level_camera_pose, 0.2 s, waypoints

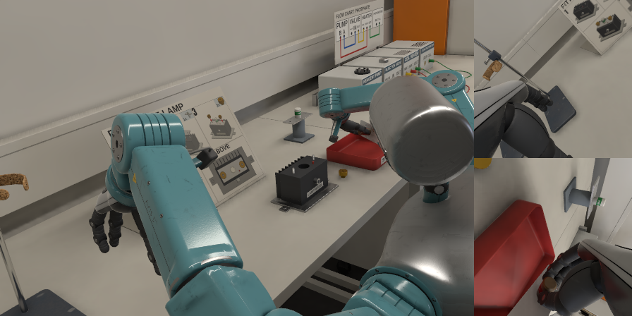R 330 515 1353, 81 55 20, -34 17 93, 14, tips 15 32 124, 23 61 125, 6 60 125. L -187 371 569, 0 100 0, 75 0 -66, 96, tips 15 12 123, 21 -106 124, 4 -106 125. Base. Camera 603, -4 39 92, 99 10 0
R583629588581555520466517593014t500500500i500500500m500500500 L453593392500600500575500434096t500500500i500500500m500500500 B500500500

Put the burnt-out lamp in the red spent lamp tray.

R583629588581555520466517593001t501518494i498491497m500492497
